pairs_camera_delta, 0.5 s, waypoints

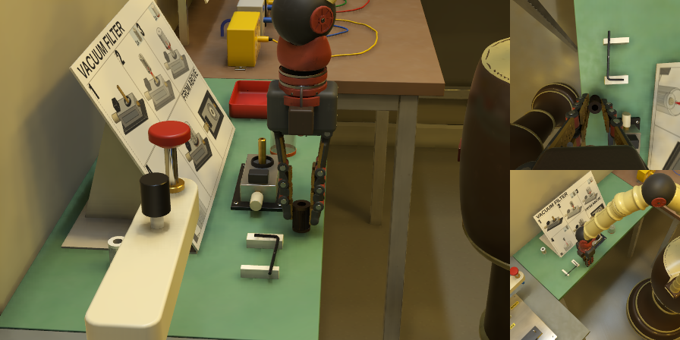R 66 49 1200, 2 90 44, -99 -3 10, 24. Camera 616, -1 -90 -44

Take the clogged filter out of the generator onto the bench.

position x=+1 y=+1 z=+0 rotation rx=+0.0 ry=+0.0 rz=-0.1 grip=+14
